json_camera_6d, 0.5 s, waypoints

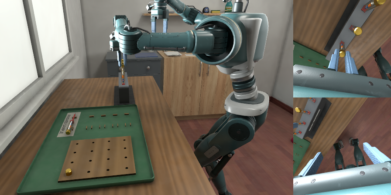R 72 -353 1163, 0 93 38, 55 -32 77, 110. L -126 -177 1115, 0 93 38, 90 -17 40, 17. Base. Camera 442, 0 -93 -38
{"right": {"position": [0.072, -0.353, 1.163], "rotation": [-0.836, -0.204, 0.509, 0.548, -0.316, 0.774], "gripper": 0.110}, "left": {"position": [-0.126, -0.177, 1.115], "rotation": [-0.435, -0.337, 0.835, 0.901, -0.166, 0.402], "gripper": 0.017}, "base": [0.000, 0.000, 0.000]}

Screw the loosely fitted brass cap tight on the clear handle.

{"right": {"position": [0.072, -0.353, 1.163], "rotation": [-0.836, -0.204, 0.509, 0.548, -0.316, 0.774], "gripper": 0.110}, "left": {"position": [-0.126, -0.177, 1.115], "rotation": [-0.437, -0.337, 0.834, 0.900, -0.168, 0.403], "gripper": 0.027}, "base": [0.000, 0.000, 0.000]}
